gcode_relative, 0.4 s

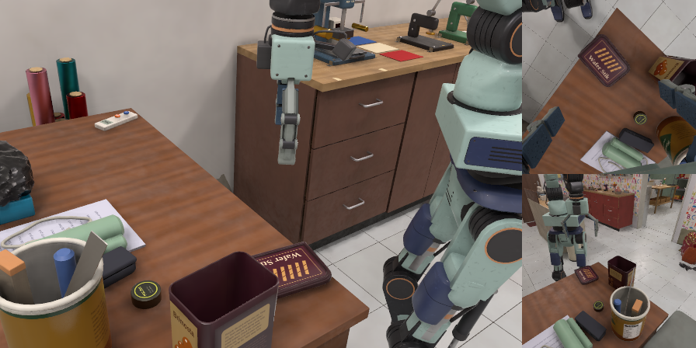R 415 284 1058, -1 0 -100, -17 99 0, 138. Camera 351 1015 1409, 12 -86 -49, -99 -16 5

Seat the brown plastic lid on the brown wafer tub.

G91 G1 X-4.2 Y-5.7 Z-71.6 A0.4 B-0.1 C7.6 S138.0
